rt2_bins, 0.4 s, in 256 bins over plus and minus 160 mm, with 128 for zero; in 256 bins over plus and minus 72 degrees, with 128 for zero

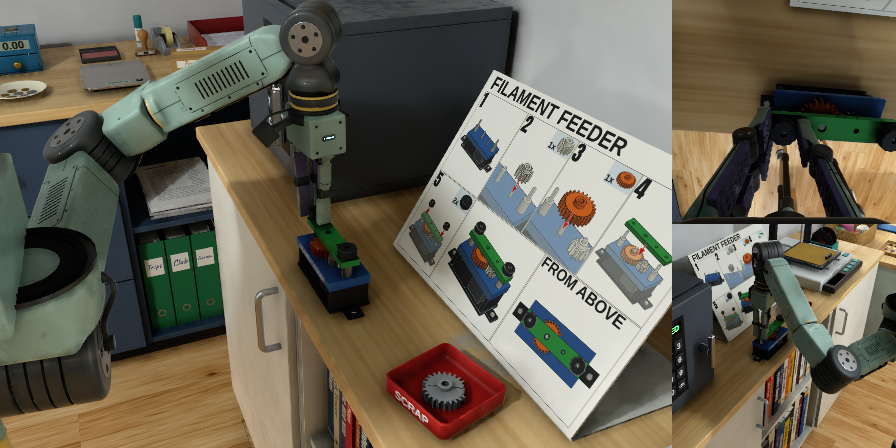R 577 226 959, 2 -1 -100, 14 -99 1, 23. Base. Camera 340 -563 1405, 27 82 -50, 95 -32 0

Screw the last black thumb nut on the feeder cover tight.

0 129 128 128 128 128 121 254 128 128 128
